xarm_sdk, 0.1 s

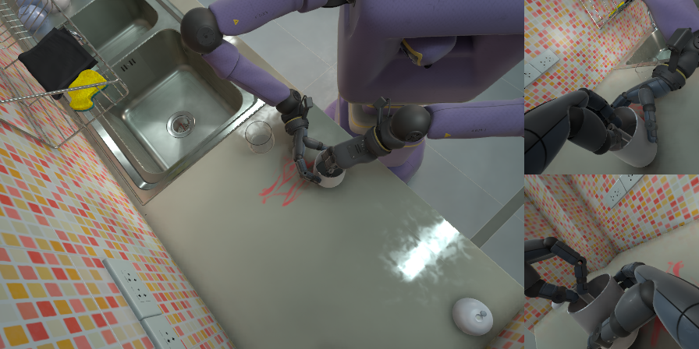R 435 -253 60, 49 83 -25, 86 -51 0, 74, tips 16 -5 106, 26 85 107, 7 85 107. L 440 -224 110, -1 -15 -99, -37 92 -14, 1, tips 17 -31 105, 26 -47 106, 7 -47 106. Camera 725 -290 846, -31 -15 -94, -7 99 -13
right.set_servo_cartesian([434.5, -252.7, 60.3, 179.1, -75.5, 60.5])
right.set_gripper_position(763)
right.move_thumb(16.4, -5.0, 105.9)
right.move_index(26.3, 84.7, 106.9)
right.move_middle(7.2, 84.7, 106.9)
left.set_servo_cartesian([439.9, -224.3, 110.0, -172.1, -3.8, -158.6])
left.set_gripper_position(5)
left.move_thumb(16.9, -31.3, 104.8)
left.move_index(26.3, -47.4, 106.1)
left.move_middle(7.2, -47.5, 106.1)

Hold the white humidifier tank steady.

right.set_servo_cartesian([434.5, -253.9, 57.7, 180.2, -75.1, 59.3])
right.set_gripper_position(609)
right.move_thumb(13.2, 10.0, 107.9)
right.move_index(26.3, 74.9, 107.5)
right.move_middle(8.2, 79.7, 106.9)
left.set_servo_cartesian([439.9, -224.1, 106.2, -172.3, -3.8, -158.6])
left.set_gripper_position(0)
left.move_thumb(16.8, -44.6, 100.2)
left.move_index(26.3, -37.5, 101.0)
left.move_middle(7.2, -42.6, 104.1)
